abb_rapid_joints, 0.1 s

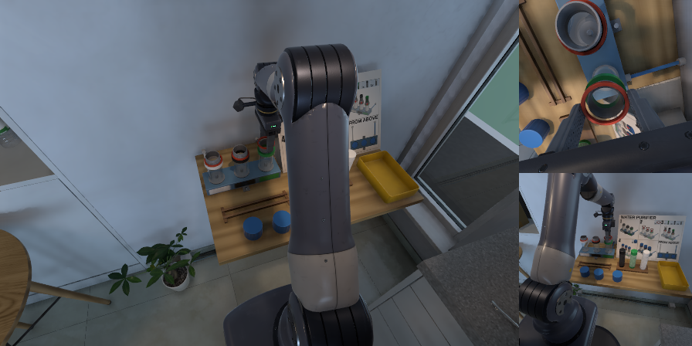R joints 8 44 67 0 68 82, 590 -73 158, 0 0 -100, 100 -1 0, 57. Torso joints 547. Base. Head -17 50. Camera 15 130 719, 62 -19 -76, -30 -95 0
MoveAbsJ [8.0,44.4,67.3,0.3,68.2,82.2], vmax, fine, tool0;
g_MoveTo 57.3;
Set_torso [547.2];
Set_base [0.0,0.0,0.0];
Set_head [-17.3,49.8];

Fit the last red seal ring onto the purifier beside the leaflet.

MoveAbsJ [8.1,44.8,67.3,0.3,67.8,82.2], vmax, fine, tool0;
g_MoveTo 54.1;
Set_base [0.1,0.0,0.0];
